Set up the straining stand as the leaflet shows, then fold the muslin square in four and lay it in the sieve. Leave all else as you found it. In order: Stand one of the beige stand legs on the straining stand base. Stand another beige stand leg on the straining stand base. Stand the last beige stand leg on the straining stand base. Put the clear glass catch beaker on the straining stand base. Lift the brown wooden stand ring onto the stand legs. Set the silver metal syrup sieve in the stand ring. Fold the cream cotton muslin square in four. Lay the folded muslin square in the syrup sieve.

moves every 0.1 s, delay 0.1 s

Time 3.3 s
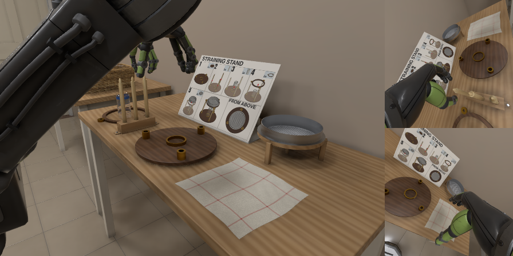C522 R484525397500600500582500557096t515488623i521606624m504606625r487607622l472604602e489490311 L452541499499600500403499526042t515482625i524425626m506424625r490460566l479461560e381539478

hold
hold
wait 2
L499498498
L499497498
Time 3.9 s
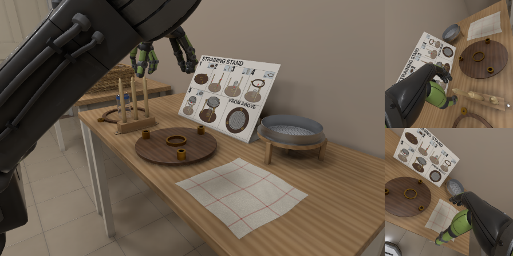C522 R484525397500600500582500557096t515488623i521606624m504606625r487607622l472604602e489490311 L452541499500600500403500526042t515482625i524425626m506424625r490460566l479461560e381539478

hold
L500498498
hold
hold
L500501499
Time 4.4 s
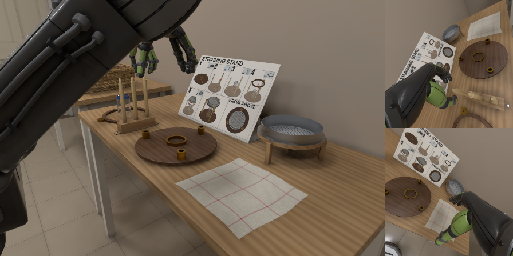C522 R484525397500600500582500557096t515488623i521606624m504606625r487607622l472604602e489490311 L452540499500600500403500526042t515482625i524425626m506424625r490460566l479461560e381538478

L500503500
L500507500
L500510501499500499500
L501514500
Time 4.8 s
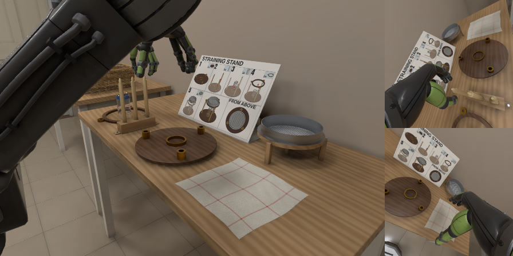C522 R484525397500600500582500557096t515488623i521606624m504606625r487607622l472604602e489490311 L452543499500600500403500526042t515482625i524425626m506424625r490460566l479461560e380540478

L501516500500500500500
L501517499
L500518498
L499516498
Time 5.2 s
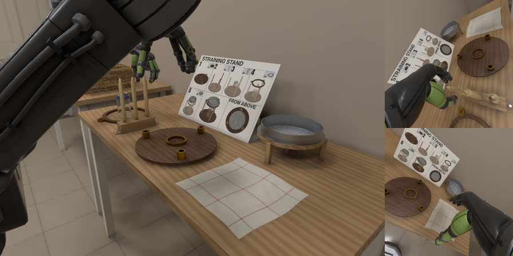C522 R484525397500600500582500557096t515488623i521606624m504606625r487607622l472604602e489490311 L453551500500600500403500526042t515482625i524425626m506424625r490460566l479461560e378544479

L499512498
L499508498
L499506499
L500503499
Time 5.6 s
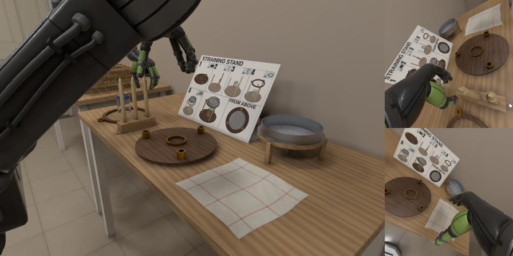C522 R484525397500600500582500557096t515488623i521606624m504606625r487607622l472604602e489490311 L452556499500600500403500526042t515482625i524425626m506424625r490460566l479461560e376548479

hold
hold
Lt500497500i500502500
Lt500493500i500506500m500504501
hold
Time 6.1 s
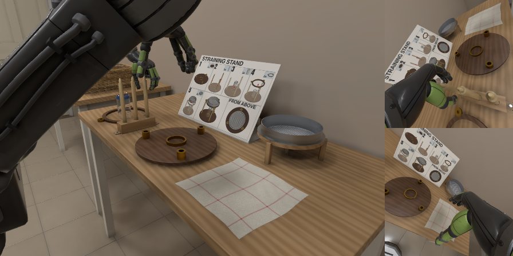C522 R484525397500600500582500557096t515488623i521606624m504606625r487607622l472604602e489490311 L453557499500600500403500526040t515480625i524426626m506424625r490460566l479461560e375549479

Lt500494500i500506500m500505500
Lt500495500i500506500m500506500
Lt500495500i500506500m500506500
Lt500495500i500506500m500506500
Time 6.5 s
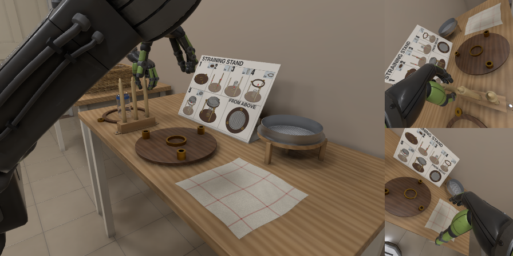C522 R484525397500600500582500557096t515488623i521606624m504606625r487607622l472604602e489490311 L453557499500600500403500526025t515472625i524434626m506431626r490460566l479461560e375549479

Lt499495500i500506500m500506500
Lt499495500i500506500m500506500
Lt500495500i500506500m500506500
Lt500494500i500507500m500506500
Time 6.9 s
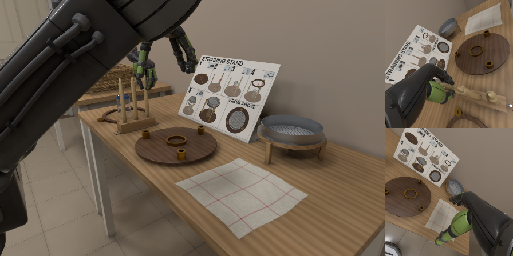C522 R484525397500600500582500557096t515488623i521606624m504606625r487607622l472604602e489490311 L453557499500600500403500526011t515466625i524441626m506439626r490460566l479461560e375549479

Lt500499499m500501499
Lt502485494i498507497m500507496r500500498l500500499
Lt503472488i497511494m499513493r500500497l500500497
Lt504468486i497513493m499515493r500500497
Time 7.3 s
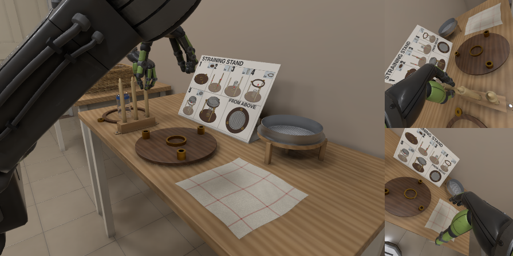C522 R484525397500600500582500557096t515488623i521606624m504606625r487607622l472604602e489490311 L453557499500600500403500526007t515465624i524445626m506441625r490460565l479461559e375548479

Lt503475490i498511495m500512494r500500497l501499497
Lm500513494r500500497
Lt503478490m500515493r500500497l501499498
Lt503477490r500500497l500500498
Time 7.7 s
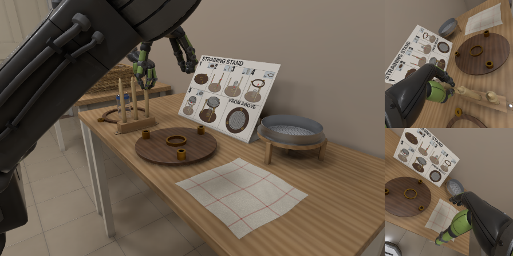C522 R484525397500600500582500557096t515488623i521606624m504606625r487607622l472604602e489490311 L453557499500600500403500526004t515462624i524447625m506440626r490460561l479460555e375549479

hold
L500496498t503476489i497510496m499516492r500499497l500500498
L500490498t503475489l500499498
L500483498t503474488m500517491
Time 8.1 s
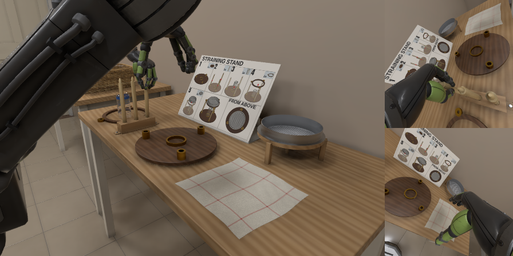C522 R484525397500600500582500557096t515488623i521606624m504606625r487607622l472604602e489490311 L453556499500600500403500526003t515462624i524447625m505440626r491460558l479460553e375548479

L500477498i497510495r499499499l500499499
L500472498t503474488m500518491l500499499
L500468498t503473487r500499499
L506470495r500498499
